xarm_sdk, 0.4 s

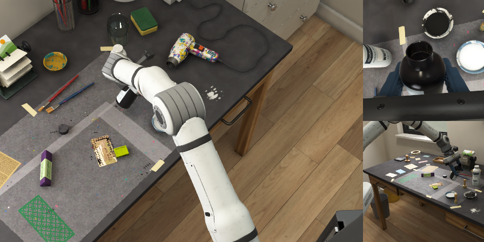R 282 -672 906, -28 -41 -87, -64 76 -15, 52. Camera 326 415 2415, -9 -53 -84, -100 7 6
arm.set_servo_cartesian([282.5, -672.1, 905.5, -170.4, -28.2, -144.3])
arm.set_gripper_position(400)

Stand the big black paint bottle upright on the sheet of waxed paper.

arm.set_servo_cartesian([327.5, -667.5, 918.1, -174.0, -46.2, -143.9])
arm.set_gripper_position(356)
